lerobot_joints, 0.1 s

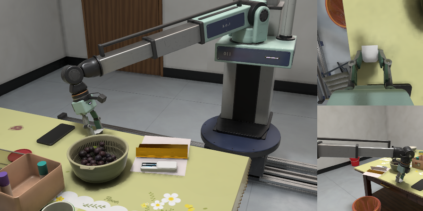R joints 35 81 214 203 15 -93 54, 758 -428 20, 0 32 -95, 100 -1 0, 42. Torso joints 405. Camera 1691 247 637, -83 -36 -42, -39 92 -2
{"j1.pos": 35.3, "j2.pos": 81.5, "j3.pos": 214.0, "j4.pos": 203.2, "j5.pos": 15.4, "j6.pos": -92.5, "j7.pos": 54.4, "grip.pos": 44, "t1.pos": 405.0}

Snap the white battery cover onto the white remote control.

{"j1.pos": 35.3, "j2.pos": 82.8, "j3.pos": 212.4, "j4.pos": 201.6, "j5.pos": 15.4, "j6.pos": -93.8, "j7.pos": 54.8, "grip.pos": 36, "t1.pos": 405.1}
